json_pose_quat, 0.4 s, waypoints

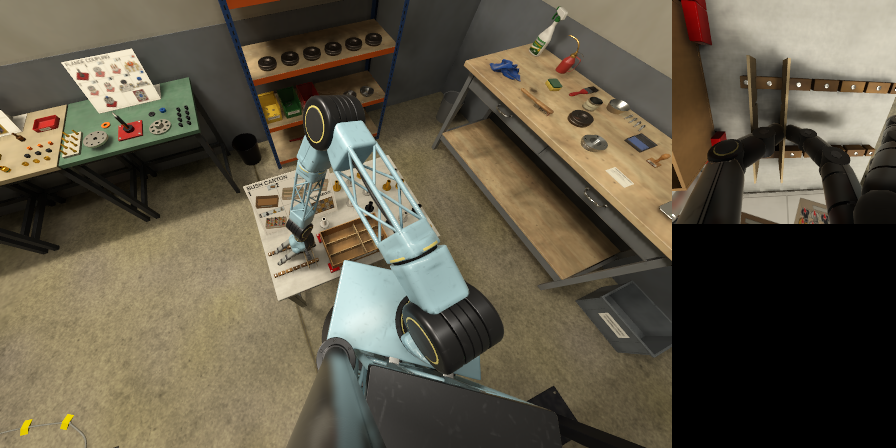R 319 460 48, -5 7 -100, -56 82 9, 0, tips 0 -11 175, 30 126 155, 0 8 177, -30 126 155. Base. Head 13 65. Camera 0 217 1137, 42 9 -90, 22 -98 0
{"arm": {"position": [0.319, 0.460, 0.048], "rotation": [0.012, 0.296, -0.954, -0.041], "gripper": 0.000, "thumb": [0.000, -0.011, 0.175], "index": [0.030, 0.126, 0.155], "middle": [0.000, 0.008, 0.177], "ring": [-0.030, 0.126, 0.155]}, "base": [0.000, 0.000, 0.000], "head": [0.221, 1.131]}

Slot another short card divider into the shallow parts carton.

{"arm": {"position": [0.319, 0.460, 0.068], "thumb": [0.000, 0.014, 0.162], "index": [0.030, 0.129, 0.154], "middle": [0.000, -0.030, 0.152]}, "head": [0.213, 1.129]}
